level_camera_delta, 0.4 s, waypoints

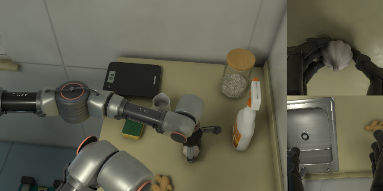R -44 810 259, 0 100 0, 12 0 99, 126, tips 0 -75 145, 23 74 147, 0 74 147, -23 74 147. L 138 1080 595, 11 99 -1, -12 0 -99, 51, tips 0 39 145, 23 -20 146, 0 -31 147, -23 -22 146. Base. Camera 1101, -2 79 61, 100 2 0

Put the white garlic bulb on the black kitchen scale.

R500500500 L498488500500500500483t500486498i500508498m500509498r500507498 B500500500
